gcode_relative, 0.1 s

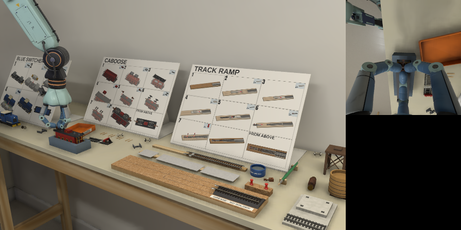R 300 -249 62, -5 9 -99, 89 -44 -9, 8, tips 0 -13 133, 10 6 133, -10 5 133. Base. Camera -335 -1304 451, 74 61 -29, 63 -78 -2

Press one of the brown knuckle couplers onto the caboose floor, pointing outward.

G91 G1 X-0.1 Y0.1 Z-1.2 A0.0 B0.0 C0.0 S0.0
